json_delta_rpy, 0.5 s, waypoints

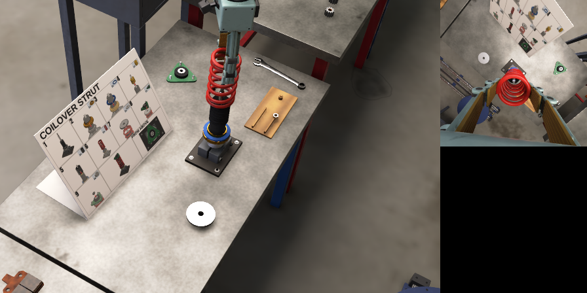R 919 23 377, 0 0 -100, 60 -80 0, 80. Camera 431 1146 1520, 25 -59 -77, -87 -48 9

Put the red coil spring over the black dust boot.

{"arm": {"position": {"x": 0.5, "y": 1.8, "z": -84.0}, "rotation": {"roll": 0.5, "pitch": 0.5, "yaw": 0.0}, "grip": 0.38}}
